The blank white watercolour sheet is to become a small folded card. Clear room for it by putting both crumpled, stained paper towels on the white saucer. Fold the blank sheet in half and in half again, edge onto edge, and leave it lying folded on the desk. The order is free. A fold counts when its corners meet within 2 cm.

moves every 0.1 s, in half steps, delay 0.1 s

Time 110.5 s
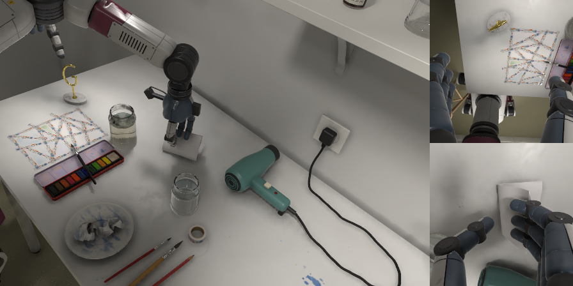C543 R495671431500600500531500595022t500481644i523520646m500521646r477519646e421585438 L402627468500600500571500430126t500576645i523426647m500426647r477426647e336568512

R508536520510500497500
R504534512519500494500
R500528503529500491500
R500522497531500487500r500501500
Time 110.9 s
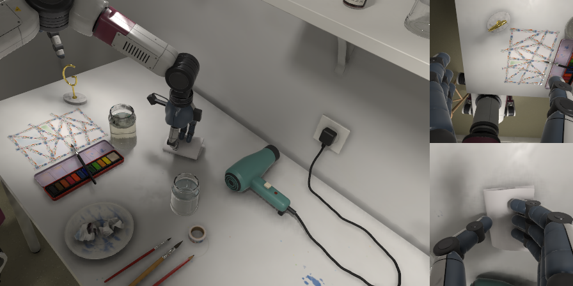C543 R496678435504599512531487594026t500478645i523520646m500522647r477520646e423586437 L402627468500600500571500430126t500576645i523426647m500426647r477426647e336568512

R498516496530500489500i500501501
R498512496519502494500t500499500
Rt500498501r500501500
R500508503500500500500t500497501
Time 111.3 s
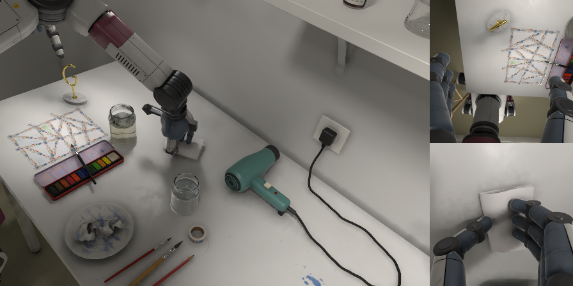C543 R496680435509596526531472591024t500480644i523521647m500522647r477522647e425581433 L402627467500600500571500430126t500576645i523426647m500426647r477426647e336568512

R500508503t500496502
Rr500499500
R500510503t500495502
R500514503i500500499
R501520506t500494502
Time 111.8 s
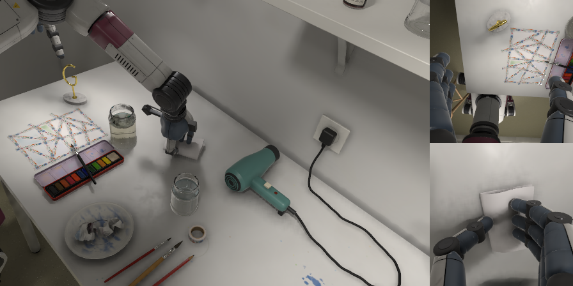C543 R496680435509596526530473591024t500480644i523522647m500522647r477522647e425581433 L402627468500600500571500430126t500576645i523426647m500426647r477426647e336568512

R501526506
R503530507t500493503i500499500r500498500
R501532508t500492504i500498500
R501534508t500495503i500499500m500499500
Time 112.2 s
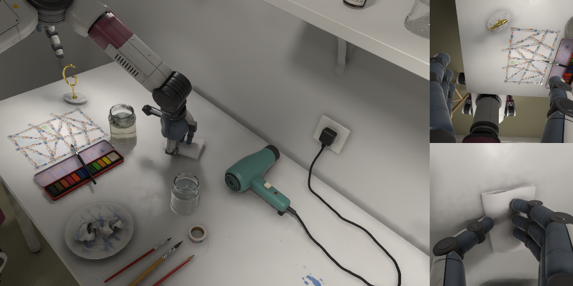C543 R496680435510596525530473591022t500482642i523523647m500522647r477523647e425583434 L402627467500600500571500430126t500576645i523426647m500426647r477426647e336568512

Rt500500501i500496499m500496499r500495499
Rt500504500i500494498m500494499r500493498
Rt500501501m500495499r500494498
Rt500498503i500495499m500497499
